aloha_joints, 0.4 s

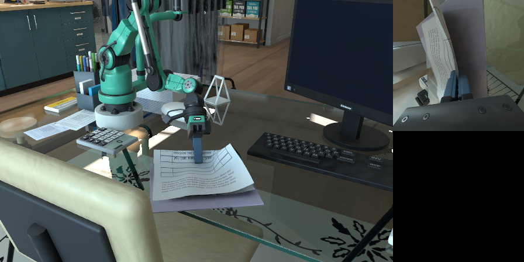R joints 7 40 164 -31 63 -36, 352 -130 28, 38 -52 -76, -46 61 -64, 2. Camera 685 -736 412, -44 80 -41, 87 49 1
[0.130, 0.702, 2.854, -0.546, 1.107, -0.635, 0.02]

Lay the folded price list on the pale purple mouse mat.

[0.130, 0.706, 2.856, -0.544, 1.108, -0.637, 0.29]
